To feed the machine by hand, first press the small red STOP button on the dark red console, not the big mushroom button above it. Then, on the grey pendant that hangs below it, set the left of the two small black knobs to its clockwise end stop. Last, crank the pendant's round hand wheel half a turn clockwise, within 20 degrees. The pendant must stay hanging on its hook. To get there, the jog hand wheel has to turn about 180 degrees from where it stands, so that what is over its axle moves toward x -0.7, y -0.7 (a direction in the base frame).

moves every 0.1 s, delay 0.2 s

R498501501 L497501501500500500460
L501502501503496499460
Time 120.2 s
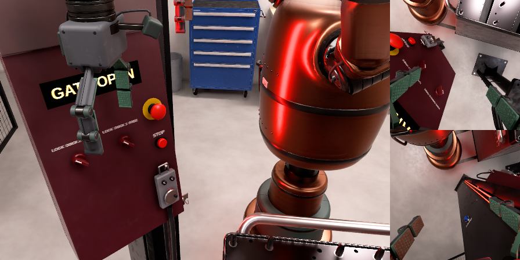C533 R490553469500600500488500401138e512508550 L461569358500600500487500401138e545501346

R498501500 L506506502507491499460
L514513504514483498460
L520518507520475497460
L524521509524470496460
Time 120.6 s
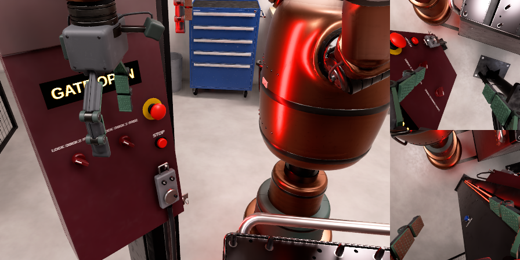C533 R490553470500600500488500401138e512508550 L464570359500600507497507400117e548503343

L525523512526468495460
L524524515527468495460e549599436
L523525517528467495460e551622441
L522526518528466495460e553630454
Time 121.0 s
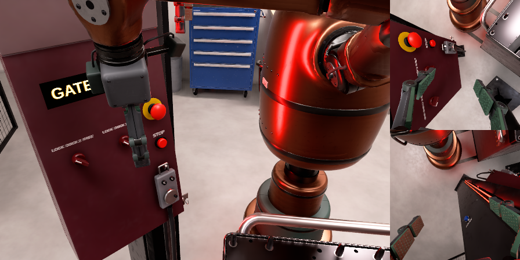C533 R490553469500600500488500401138e512508550 L472577361497595532530532410085e556513332

L521526519528465495460
L520527523529464495460
L518527527530464495460
L516528528529465495460
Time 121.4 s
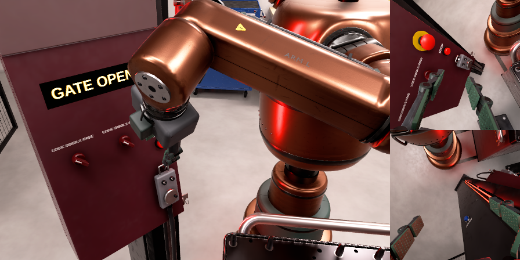C533 R490553469500600500488500401138e512509550 L481586368482580558563554445048e572550316

L513527527527467496465e577558515
L511524524524471496500e572540518
L508519520519477497500
L506514514513484498500
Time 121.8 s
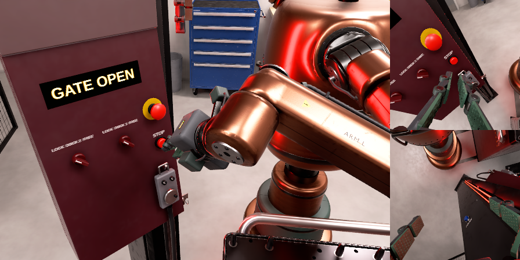C533 R490553469500600500488500401138e512509550 L487595377458559569579561496012e593578316

L502508508507492499500
hold
hold
L498502501
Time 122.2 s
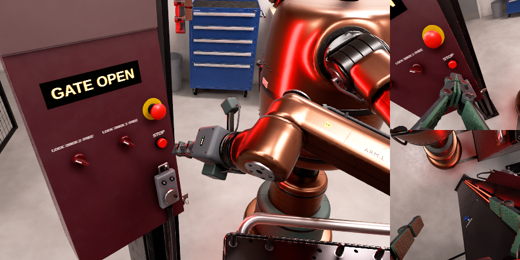C533 R490553469500600500488500401138e512508550 L489599382446550568579558520000e607584320

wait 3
L497502501
L496503502
hold
hold
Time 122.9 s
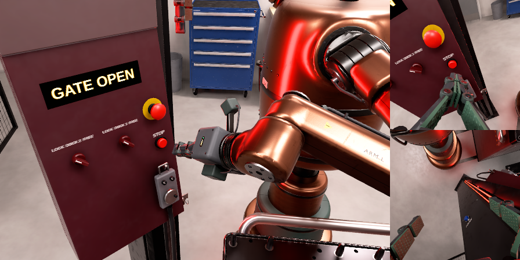C533 R490553469500600500488500401138e512508550 L489599382446550568579558519000e607584320

hold
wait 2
L498502501
R498502500e503490502 Le516501506
Re503488503
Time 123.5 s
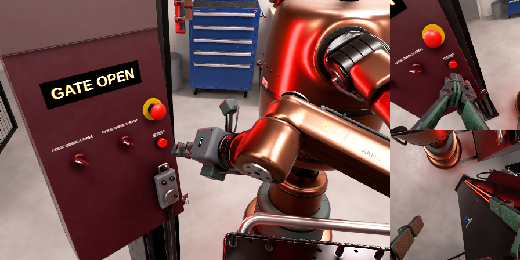C533 R490553469500600500488500401138e512508550 L489599382446550568579558519000e606584320

Re503485504 L498502501e517494507
Re503485504 Le517493507
Re502483504 Le518491507
Re502482504 Le517490507
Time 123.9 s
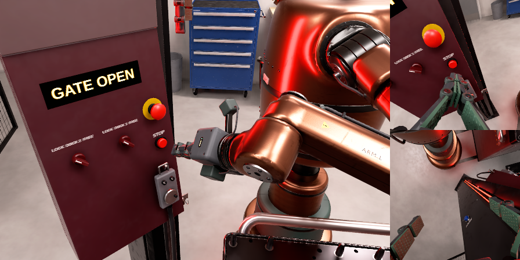C533 R490553469500600500488500401138e511506551 L489600382447550568579558519000e607581320

Re502481505 Le518488507
Re502480505 Le518487507
Re501480504 Le518486508
Re501479504 Le517486508
